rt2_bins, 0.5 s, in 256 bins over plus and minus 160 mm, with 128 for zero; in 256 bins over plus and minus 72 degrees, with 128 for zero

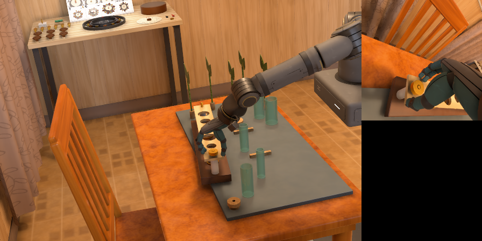R 582 197 112, 0 0 -100, 84 -54 0, 49, tips 13 8 105, 18 70 105, 4 70 105. Base. Camera 752 1483 845, -6 -90 -43, -99 12 -11

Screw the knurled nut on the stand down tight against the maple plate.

0 127 128 126 129 128 181 100 128 128 128 128 128 128 128 128 128 128 128 128
